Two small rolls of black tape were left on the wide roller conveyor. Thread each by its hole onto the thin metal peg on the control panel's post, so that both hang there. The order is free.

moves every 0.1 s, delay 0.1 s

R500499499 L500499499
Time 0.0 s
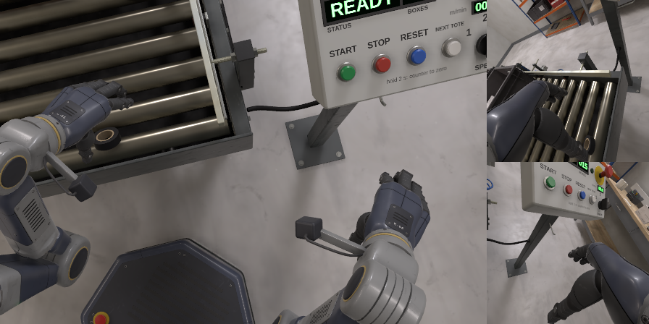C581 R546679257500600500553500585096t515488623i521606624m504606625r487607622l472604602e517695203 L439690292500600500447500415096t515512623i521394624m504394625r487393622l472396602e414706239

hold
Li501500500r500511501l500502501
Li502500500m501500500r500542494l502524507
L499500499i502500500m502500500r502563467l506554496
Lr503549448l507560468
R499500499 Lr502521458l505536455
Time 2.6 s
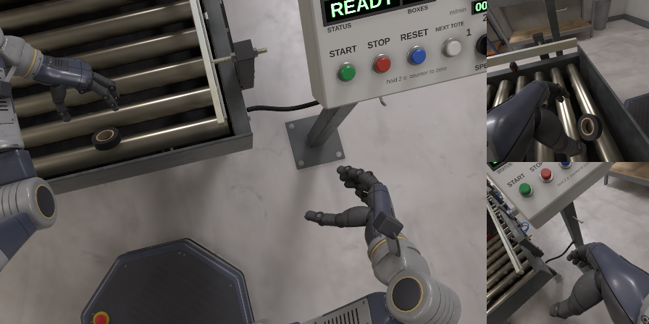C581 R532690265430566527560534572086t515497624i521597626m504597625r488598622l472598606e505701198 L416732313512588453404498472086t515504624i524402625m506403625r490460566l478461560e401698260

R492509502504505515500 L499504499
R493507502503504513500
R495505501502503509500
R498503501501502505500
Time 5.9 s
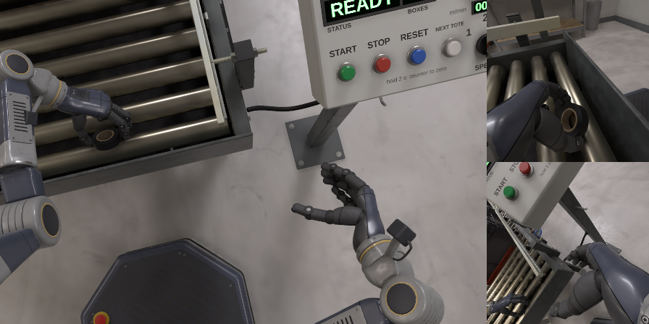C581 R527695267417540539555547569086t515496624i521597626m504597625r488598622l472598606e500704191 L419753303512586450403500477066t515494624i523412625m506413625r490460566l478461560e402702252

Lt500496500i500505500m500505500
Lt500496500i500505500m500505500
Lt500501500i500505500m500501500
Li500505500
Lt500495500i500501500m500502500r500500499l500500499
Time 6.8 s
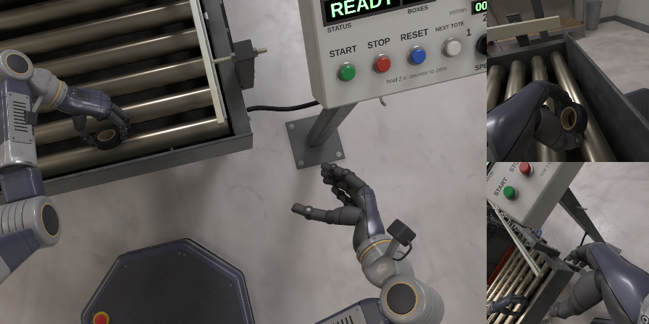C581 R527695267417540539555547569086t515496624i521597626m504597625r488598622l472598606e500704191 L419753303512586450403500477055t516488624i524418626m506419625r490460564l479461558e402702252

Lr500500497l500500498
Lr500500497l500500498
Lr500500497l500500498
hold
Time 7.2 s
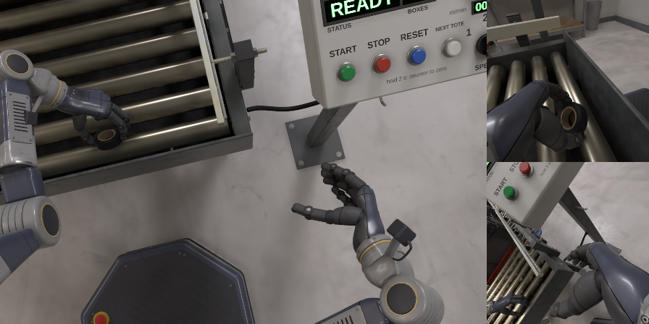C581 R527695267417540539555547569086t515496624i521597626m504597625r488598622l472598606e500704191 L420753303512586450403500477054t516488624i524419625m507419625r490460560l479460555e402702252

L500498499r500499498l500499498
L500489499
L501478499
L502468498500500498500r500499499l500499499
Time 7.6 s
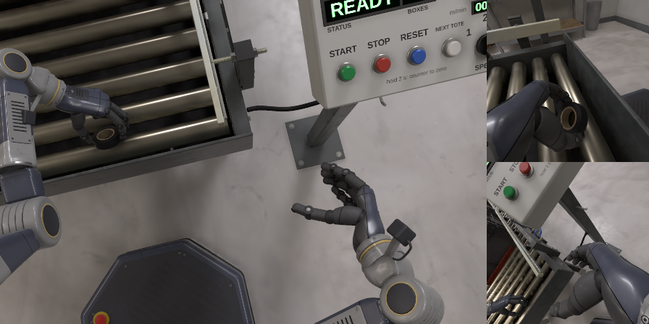C581 R527695267417540539555547569086t515496624i521597626m504597625r488598622l472598606e500704191 L420750303512586450403500477054t516488624i524419625m507419626r490459558l478459552e402702251

L503461498500500495500
L502462499500500495500e486499500
L502466499500500495500r499499499e473499499
L502468498500500494500e471497499
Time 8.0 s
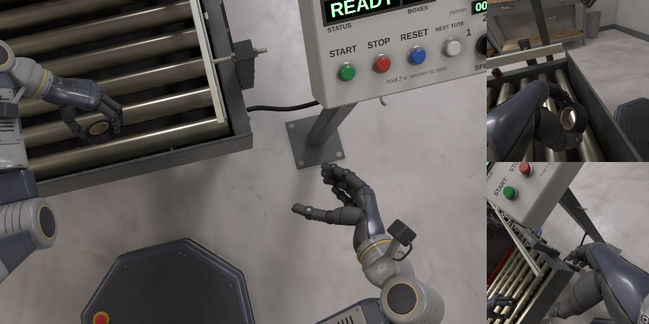C581 R527695267417540539555547569086t515496624i521597626m504597625r488598622l472598606e500704191 L421736303516586451403505477054t516488624i524419625m507419626r490459557l478459551e400703251

L504463498500500493500e473495501
L508457497499500492500e476494503
R499502499501501503500 L514455496499500490500e485495504
R497504501502502507500 L521456495500500489500e491496503
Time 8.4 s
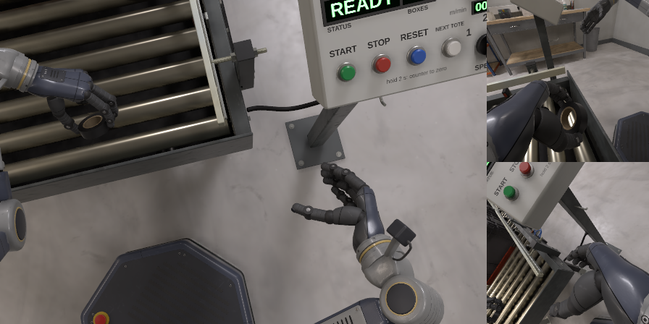C581 R527695267417539539555547569086t515496624i521597626m504597625r488598622l472598606e500704191 L424716302526583451404516477054t516488624i524419625m507419626r490458556l478459551e388701251

R494506502503503512500 L530462494500500489500e492497501
R491508502504505515500 L538470492500500489500e492498499
R490510503504506516500 L543481491500500489500e500502497
R490510504504506517500 L547490491500500490500
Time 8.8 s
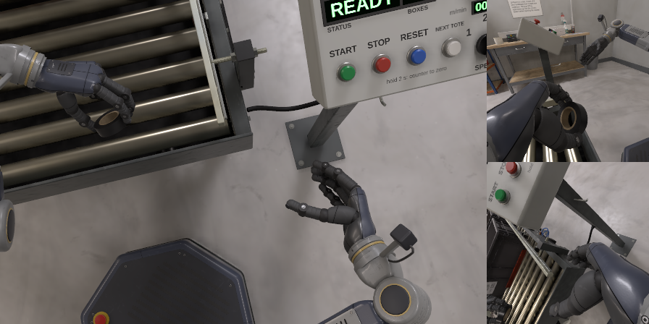C581 R523697269414521546549554568086t515496624i521597626m504597625r488598622l472598606e497706187 L439701299538578451408531478054t516488624i524419625m507419626r490458556l478459551e384699252

R490510504504506518500 L549495491500499491500
R490511503504506518500 L549497491500499491500
R489511503504506518500 L549498490500500491500
R489510504504506518500 L549499489500500491500
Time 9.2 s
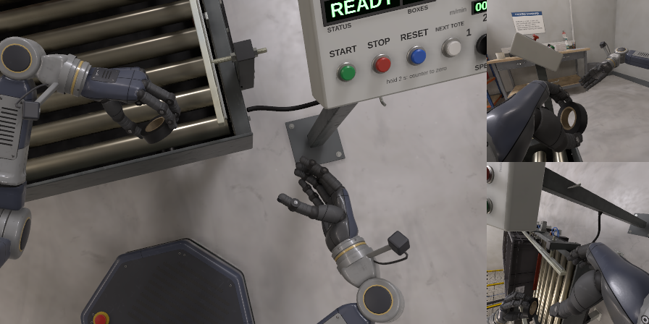C581 R519701271415498553541561568086t515496624i521597626m504597625r488598622l472598606e493708178 L458699296548573451412542477054t516488624i524419625m507419626r490458556l478459551e390702250

R488510505504506517500 L549499489500499491500
R487510505504506517500 L548499490501499491500
R486508506504506518500 L546499491501499491500
R484505508504506517500 L543498492500499492500
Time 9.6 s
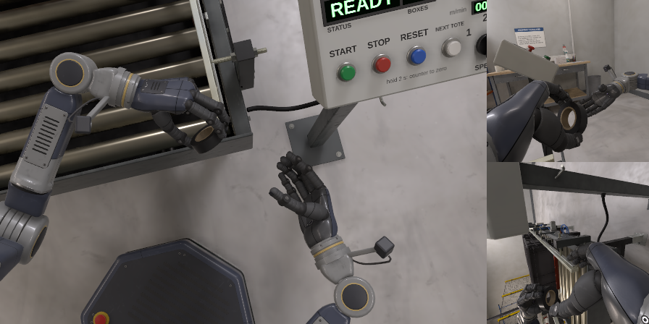C581 R514705274426469560528567569086t515496624i521597626m504597625r488598622l472598606e491708168 L483698291558565450419555478054t516488624i524419625m507419626r490458556l478459551e396703249

R482502512504505516500 L534498495501499494500
R479498516503504514500 L524499497501499496500
R478493517502503508500 L513500498
R479488516501501503500
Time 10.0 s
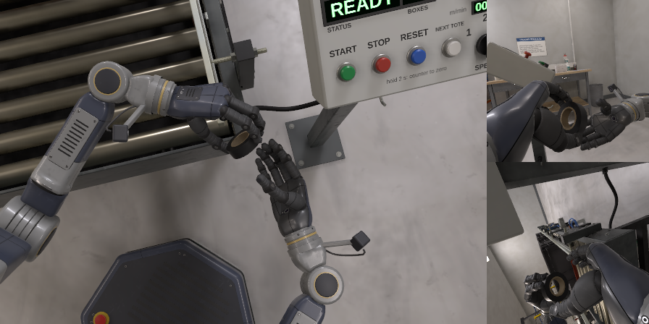C581 R506704281439451562518568571086t515496624i521597626m504597625r488598622l472598606e491708162 L497697289563560451424561477054t516488624i524419625m507419626r490458556l478459551e401703250

R483487514
R487489511
R492492506
R497496502
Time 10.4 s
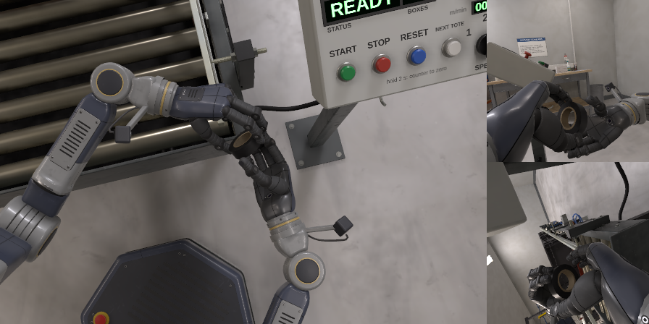C581 R500700286440450562517568571086t515496624i521597626m504597625r488598622l472598606e492708164 L497697289563560451424561477054t516488624i524419625m507419626r490458556l478459551e401703250

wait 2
Rt500504500i500498500m500497500r500498500l500501500
Rt500506500i500495500m500495500r500495500l500499501
Rt500506500m500495500r500495500l501497501
Rt500506500i500496500m500495500r500495500l501496502
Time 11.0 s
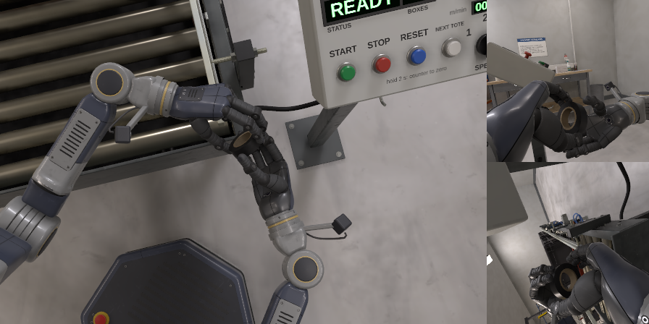C581 R499699287440450562517568571077t515501624i521594626m504594625r488594622l472598606e492708164 L497697289563560451424561477054t516488624i524419625m507419626r490458556l478459551e401703250

Rt500506500i500496500m500495500r500495500l500499501
Rt500506500i500496500m500495500r500495500l500493503
Rt500505500i500496500m500495500r500495500l500496502
Rt500505500i500496500m500495500r500495500l500495501
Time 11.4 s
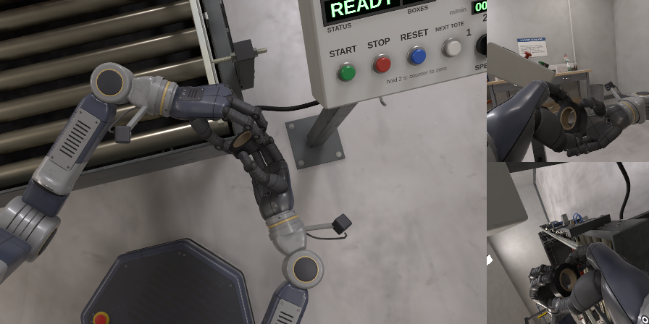C581 R499699287440450562517568571065t515508624i521589625m504587625r488588622l472591609e492708164 L497697289563560451424561477054t516488624i524419625m507419626r490458556l478459551e401703250

Rt500505500i500496500m500495500r500495500l500496500
Rt500499500i500495500m500495500r500495500l500497500
Rt500499500i500495500m499500500r500495500l499500499 Lt500479497m500512497r500499499
Ri500495500m500501500r500495500l499502498
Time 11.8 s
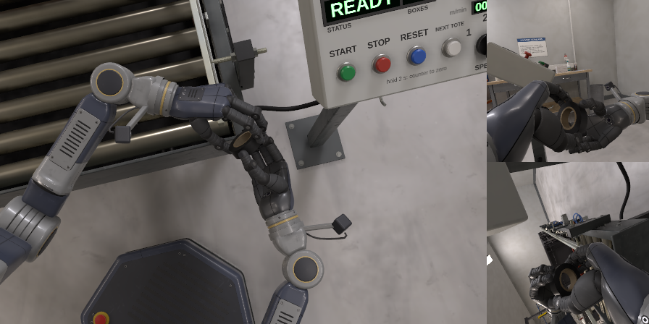C581 R499699287440450562517568571058t515510624i521584625m504584625r488582622l473583611e492708164 L497697289563560451424561477054t516488624i524419625m507419626r490458556l478459551e401703250

Rt500502500i500499500m500499500l499502498
Rt500510500i500496500m500497500l500496498
Rt501518498i500492499m500494499
Rt501521498i500489499m500494499l500497500 Lt500482498i499509499m500510498
Rt501519498m500493499 Lt500492500i500504500m500504500
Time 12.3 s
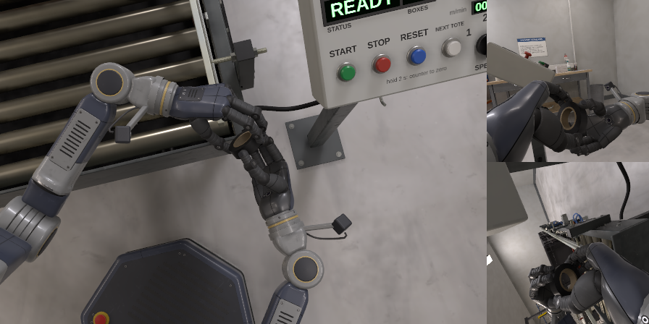C581 R499699287440450562517568571055t515512624i521582625m504583625r488578622l473580609e492708164 L497697289563560451424561477054t515488624i524419625m507419625r490457556l478459551e401703250

Rt501520497i499487499m501491499r500498500l500498500 Lt500501500i500499500m500499500
Lt500502500i500498500m500498500
Rt502520497 Lt500502500i500497500m500497500
Lt500503500i500496500m500496500
Lt500509500i500490500m500491500r500501504l500500502
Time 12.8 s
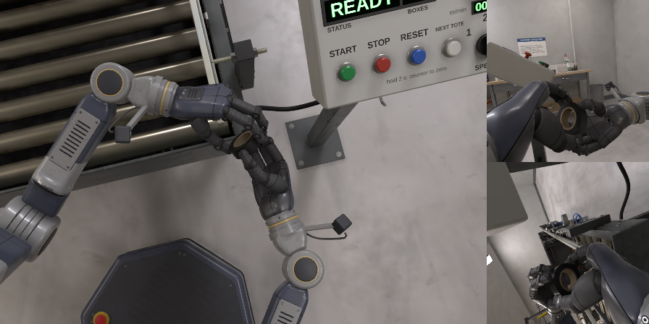C581 R499699287440450563517568571054t515513624i521582626m504583626r488576622l473578609e492708164 L497697289563560451424561477060t515491624i524416626m507416626r490457556l478459551e401703250

Lt500516500i500483500m500484500l500501503
Lt500518498i500482498m500481499r500502507l501503504
Ll501502505
Lr500500503l500500503
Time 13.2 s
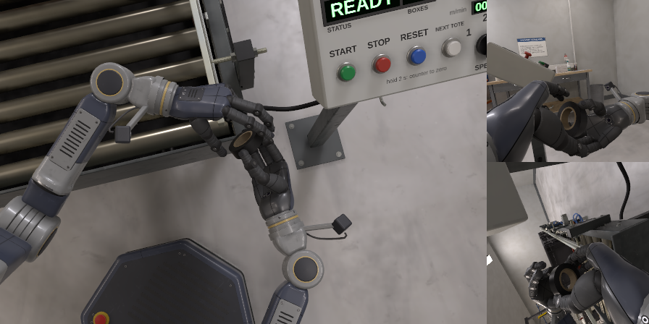C581 R499699287440450562517568571054t515513624i521582626m504583626r488576622l473578609e492708164 L497697289563560451424561477096t515509624i524397625m507397625r490459562l478461555e401703250

Lr500500502l500499503
Lr500500502l500500502
hold
Lr500500501
Ll501500501
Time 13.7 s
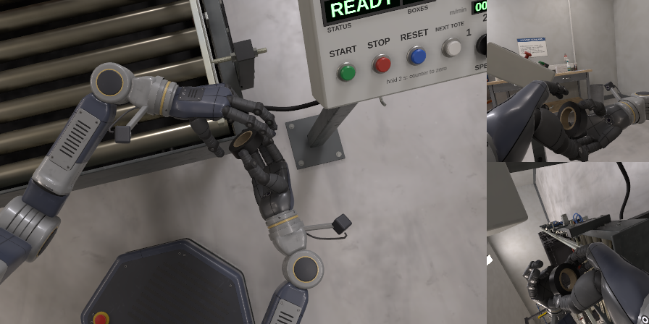C581 R499699287440450562517568571054t515513624i521582626m504583626r488576622l473578609e492708164 L497697289563560451424561477096t515512623i524395624m507394625r490460566l479461560e401703250

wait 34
R500500499 L499499500
R506504493500501500500 L494494504
R515509487499502499500 L486487509
R529512485498504496500 L474486515502499501500
R542512487497507493500 L464490521505497504500
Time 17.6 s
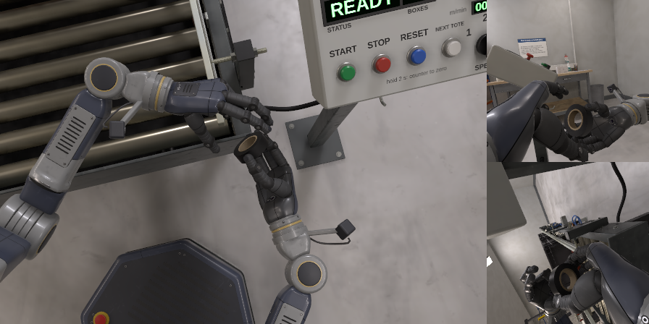C581 R501700285441450563518568571054t515513624i521582626m504583626r488576622l473578609e492708162 L495696290563560451424561477096t515512623i524395624m507394625r490459566l479461560e400702252

R550511490496509491500 L457499524507495507500
R552510492496510490500 L454508523509494509500e484497501
R552510491495510490500 L456517521510494510500
R552510490495510490500 L459523519511494511500
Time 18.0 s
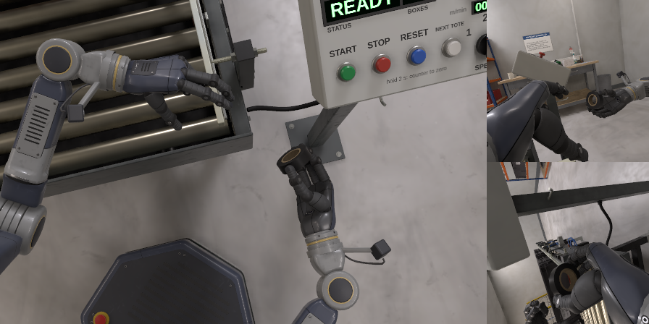C581 R521706281443460572534569564054t515513624i521582626m504583626r488576622l473578609e491708165 L478694300561569460421557477096t515512623i524394624m507394625r490459566l479461560e395702252

R552511492495511491500 L465531516511493511500
R552512494495511491500 L472539513511493511500
R551512493495511490500 L479546509510493511500
R550511493495510490500 L485549505510494510500
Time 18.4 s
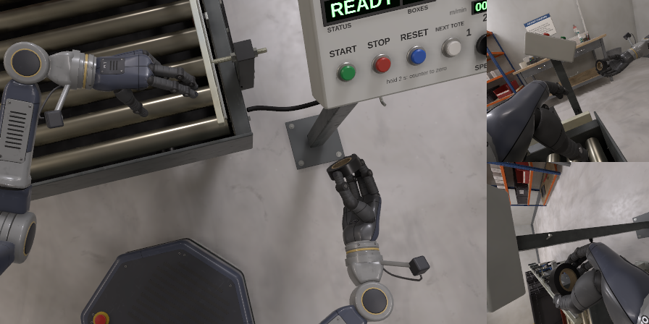C581 R547713277452476584555567550054t515513624i521582626m504583626r488576622l473578609e492708174 L460709310551584481415547477096t515512623i524394624m507394625r490459566l479461560e392703247

R546510499495511489500t500520497i500487499e509496526 L489547503510494510500
R541509508495513488500 L490543504509494509500
R526508521495513489500 L492535503507496507500
R511505532494512489500 L494524502505497505500
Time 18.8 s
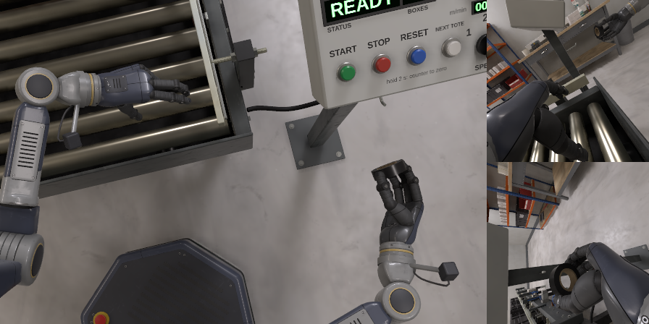C581 R568718278464489593573559535054t515513624i521582626m504583626r488576622l473578609e496706185 L454730313539592498411537475096t515512623i524394624m507394625r490459566l479461560e395706237

R499502533495509491500 L497512500503498503500
R494500525498506495500 L499504499
R494500514499504498500
hold
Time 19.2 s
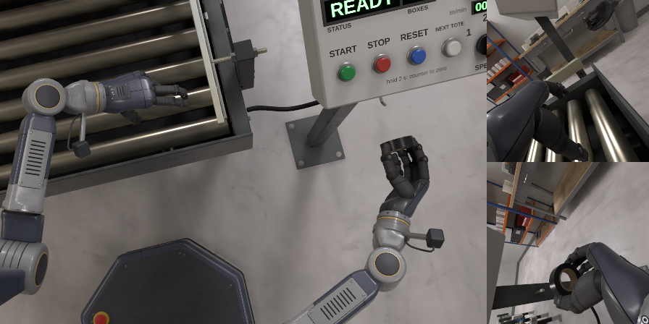C581 R571720290476499597584551521054t515513624i521582626m504583626r488576622l473578609e496705190 L452737314535594504410534474096t515512623i524394624m507394625r490459566l479461560e396707234

hold
hold
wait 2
Rt502520497m500492498
hold
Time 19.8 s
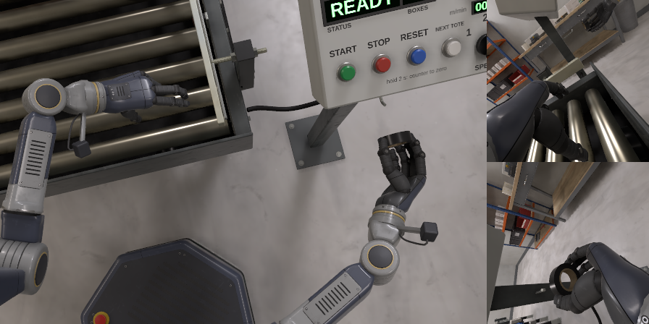C581 R571720292478500598584550519054t515513624i521582626m504583626r488576622l473578609e496705190 L452737314534594504410534474096t515512623i524394624m507394625r490459566l479461560e396707234

hold
hold
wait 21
Rt503520497i499487498
hold
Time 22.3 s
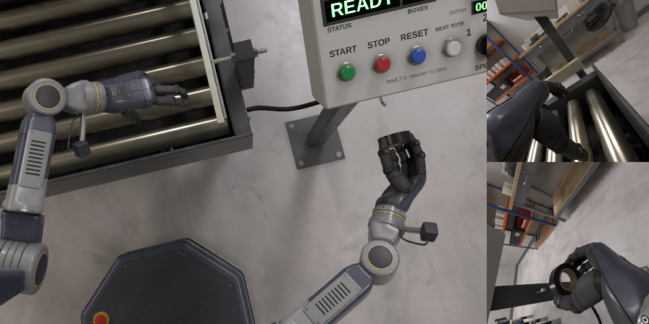C581 R571720292478500598584550519054t515513624i521582626m504582625r488576622l473578609e496705190 L452737314534594504410534474096t515512623i524394624m507394625r490459566l479461560e396707234

hold
hold
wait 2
Rt500521497m501493499
hold
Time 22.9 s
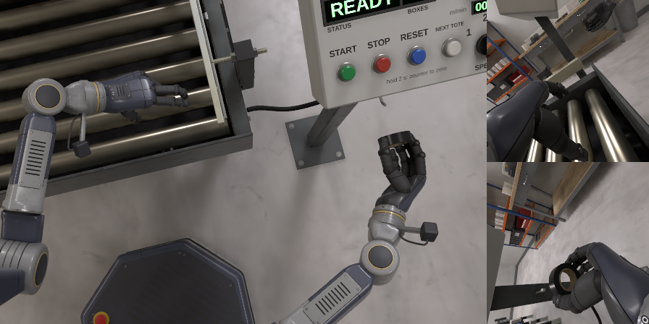C581 R571720292478500598584550519054t517512625i521582625m504582625r488576622l473578609e496705190 L452737314534594504410534474096t515512623i524394624m507394625r490459566l479461560e396707234

hold
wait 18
Li499500500m499500500r500500503l500501501
Li498500500r499499525l501503513
Li497500500m498500500r497474550l499491537
